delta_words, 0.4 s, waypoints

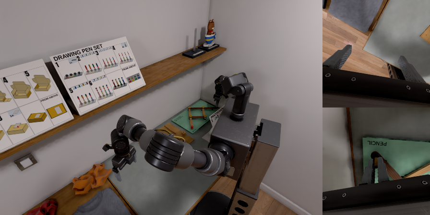R 526 1119 1527, 0 100 0, -49 0 -87, 8. L -197 771 545, 0 100 0, 49 0 87, 110. Base. Camera 1201, -2 59 80, 100 4 0

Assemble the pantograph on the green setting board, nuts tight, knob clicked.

R up 1 near 1 open 22 L right 0 tipaway 0 B500500500
